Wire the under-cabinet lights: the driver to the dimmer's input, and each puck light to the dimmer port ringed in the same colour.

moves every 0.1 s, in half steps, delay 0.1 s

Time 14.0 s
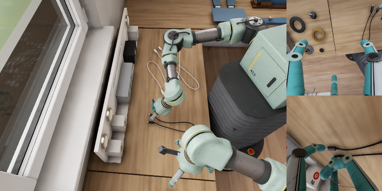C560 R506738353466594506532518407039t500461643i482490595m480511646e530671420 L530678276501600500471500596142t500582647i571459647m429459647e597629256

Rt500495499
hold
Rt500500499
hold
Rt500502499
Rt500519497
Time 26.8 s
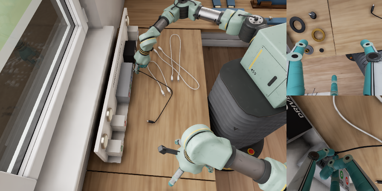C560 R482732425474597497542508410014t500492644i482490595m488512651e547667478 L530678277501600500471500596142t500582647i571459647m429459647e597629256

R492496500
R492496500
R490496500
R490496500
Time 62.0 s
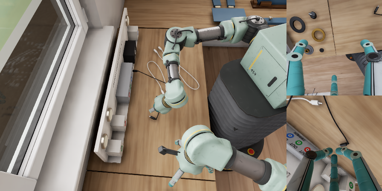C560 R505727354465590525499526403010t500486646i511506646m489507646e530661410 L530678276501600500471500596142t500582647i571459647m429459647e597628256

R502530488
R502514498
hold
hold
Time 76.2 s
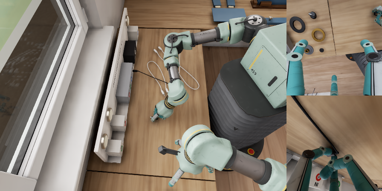C560 R506745350458590492518499402017t500486642i482490595m486508648e531680425 L530678276501600500471500596142t500582647i571459647m429459647e597628256

Rt500517494m509494498
Rt500521488m510490496
Rt500521488
hold
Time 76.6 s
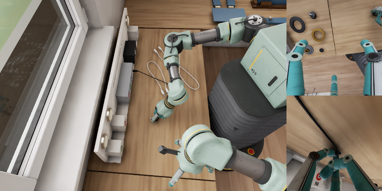C560 R506744350458590492518499402014t500495643i482490595m487514651e531680425 L530678276501600500471500596142t500582647i571459647m429459647e597629256

Rt500516490
Rt500510493
Rt500505496
Rt500500498
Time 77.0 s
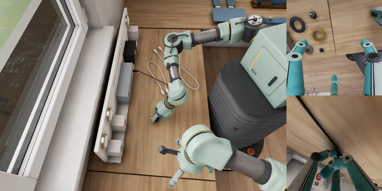C560 R506744350458590491518499402013t500499642i482490595m486517652e531680425 L530678276501600500471500596142t500582647i571459647m429459647e597629256

hold
hold
hold
hold
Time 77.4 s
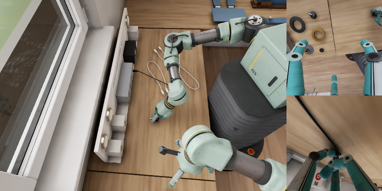C560 R507744349458590491519499402014t500494643i482490595m486514652e531680425 L530678276501600500471500596142t500582647i571459647m429459647e597629256

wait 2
R502496504e498494498
R502488504
R502472504
R502458502
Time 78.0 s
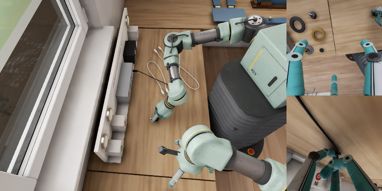C560 R506744350458590491519499402014t500493644i482490595m487512651e531679425 L530678276501600500471500596142t500582647i571459647m429459647e597629256

R502462500
hold
hold
R502494502
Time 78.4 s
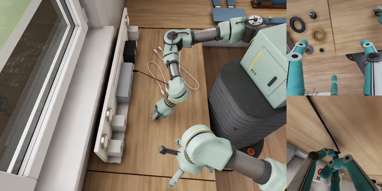C560 R507739350458590492518499402014t500493644i482490595m488512651e531676425 L530678276501600500471500596142t500582647i571459647m429459647e597629256

hold
hold
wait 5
R502484502
R502470504
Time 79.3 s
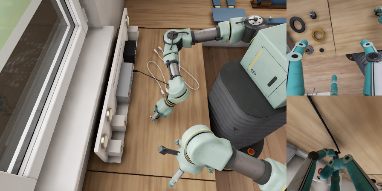C560 R507739350458590492518499402014t500493644i482490595m488512651e530676425 L530678276501600500471500596142t500582647i571459647m429459647e597629256

R502444508
R502422518
R504404536500498500500
R506394554502496498500
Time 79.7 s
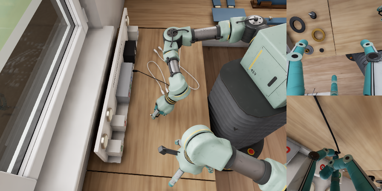C560 R507730351458590491519499402014t500492644i482490595m488512651e530669428 L530678276501600500471500596142t500582647i571459647m429459647e597629256

R508394572504496498500
R505400586504494498500
R505412600504494498500
R505422610504494496500e523446604
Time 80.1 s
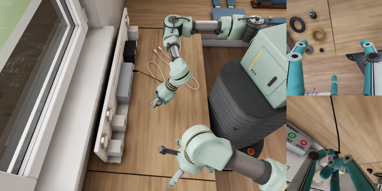C560 R507714362459591492521501402014t500492644i482490595m488512651e531658440 L530678276501600500471500596142t500582647i571459647m429459647e597629256

R507436618506494496500
R507448622506494496500
R505458626506494498500
R503466628504494498500
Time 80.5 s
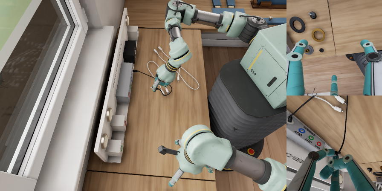C560 R508705378460592493524503403014t500492644i482490595m488512651e534653454 L530678276501600500471500596142t500582647i571459647m429459647e597629256

R501476630504494498500
R501482630504494496500
R497490630506494496500
R493496630506494498500
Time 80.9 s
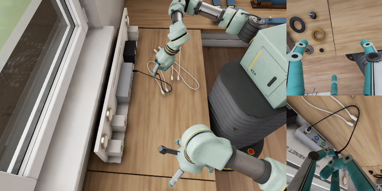C560 R508701399462592493527504404014t500492644i482490595m488512651e543651473 L530678277501600500471500596142t500582647i571459647m429459647e597629256

R489506630506494498500
R485512630506494498500
R483522630506494498500e575516577
R479530628506494498500
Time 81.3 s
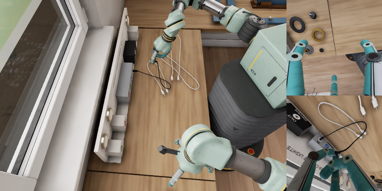C560 R506702419463593494531507405014t500492644i482490595m488512651e555654488 L530678277501600500471500596142t500582647i571459647m429459647e597629256

R473538624504494498500
R469546616504494498500
R465556610504494498500
R461564602506494498500
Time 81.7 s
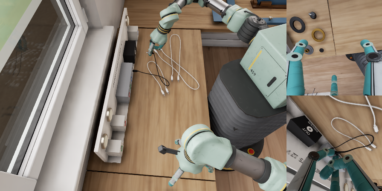C560 R502708439465594495534508406014t500492644i482490595m488512651e566657498 L530678277501600500471500596142t500582647i571459647m429459647e597629256

R455574592506494498500
R449580582506494498500
R450582566504494498500
R452576550504494500500
